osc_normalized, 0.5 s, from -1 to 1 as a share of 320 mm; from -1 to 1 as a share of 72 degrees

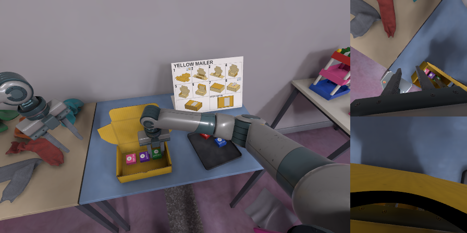R 568 -20 801, 0 0 -100, 2 -100 0, 42. L 563 280 992, 0 -14 -99, 72 -69 10, 50. Base. Camera 135 -15 1513, 67 -15 -73, -21 -98 0

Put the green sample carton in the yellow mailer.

[0.000, -0.001, -0.002, -0.001, 0.002, 0.000, 0.11, 0.000, 0.000, 0.000, 0.000, 0.000, 0.000, 0.22, 0.000, 0.000, 0.000]
